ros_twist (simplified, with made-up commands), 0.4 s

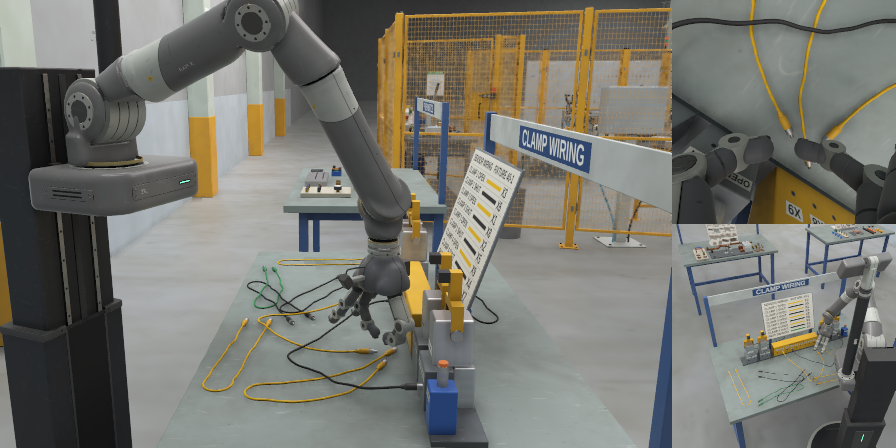R 579 143 915, 0 0 -100, -84 54 0, 20, tips 0 -23 158, 30 123 159, 0 21 160, -30 125 157. Base. Camera 933 -948 1409, -37 90 -22, 92 38 0

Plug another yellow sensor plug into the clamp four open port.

twist: {linear: {x: -0.007, y: -0.025, z: -0.119}, angular: {x: 0.00, y: 0.00, z: 0.00}}
gripper: {position: 0.020}
thumb: {thumb_x: 0.000, thumb_y: 0.000, thumb_z: 0.000}
index: {index_x: 0.000, index_y: 0.000, index_z: 0.000}
middle: {middle_x: 0.000, middle_y: 0.000, middle_z: 0.000}
ring: {ring_x: 0.000, ring_y: 0.000, ring_z: 0.000}
cmd_vel: {linear: {x: 0.000, y: 0.000}, angular: {z: 0.000}}
